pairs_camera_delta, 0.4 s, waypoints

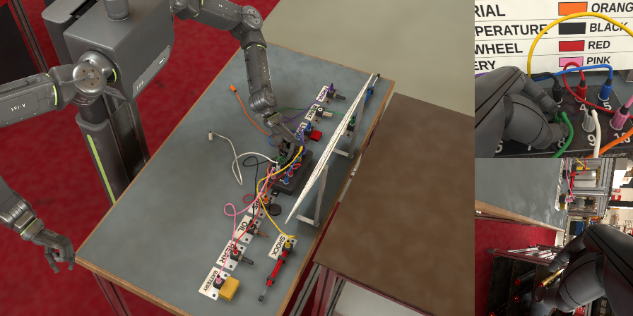R -468 294 1398, 16 98 12, 98 -17 10, 12, tips 13 22 105, 13 57 105, 6 36 62, -8 34 56, -18 33 50. L 150 2 1697, -13 97 23, -97 -17 15, 2, tips 14 -29 104, 14 -48 105, 6 -38 54, -9 -35 48, -18 -35 43. Base. Camera 1381, -3 -63 -78

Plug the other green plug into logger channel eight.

R: position x=+1 y=-1 z=-1 grip=+1 index index_x=+0 index_y=+0 index_z=+0 middle middle_x=+0 middle_y=+0 middle_z=+0 ring ring_x=+0 ring_y=+0 ring_z=-1 little little_x=+0 little_y=+0 little_z=+0 | L: position x=+1 y=-13 z=-3 rotation rx=+0.2 ry=-0.2 rz=+0.1 grip=+10 thumb thumb_x=-3 thumb_y=+7 thumb_z=+0 index index_x=-2 index_y=-8 index_z=+0 middle middle_x=-1 middle_y=+2 middle_z=+10 ring ring_x=+0 ring_y=+1 ring_z=+6 little little_x=+0 little_y=+1 little_z=+3 | base forward=+0 left=+0 turn_left=+0.0
